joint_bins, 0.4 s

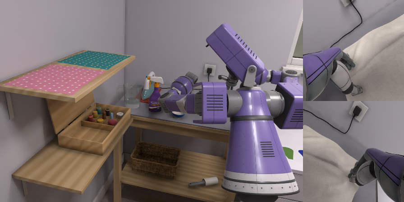R joints 129 38 -97 103 -122 83 -93, 597 -139 78, 1 0 -100, 94 -34 0, 0, tips 13 42 124, 21 46 124, 6 50 126, -12 46 122. L joints 95 24 -55 79 42 -74 32, 670 85 15, 0 0 -100, -98 21 0, 56, tips 15 -11 125, 21 -83 126, 4 -82 125, -13 -82 122. Torso joints 356. Base. Camera -860 556 676, 91 -12 -40, -11 -99 6

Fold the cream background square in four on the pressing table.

128 128 128 128 128 128 128 0 128 128 128 128 128 128 128 128 128 128 128 128 128 128 128 128 128 127 128 117 128 124 128 128 133 128 128 132 128 128 133 128 128 128 128 128
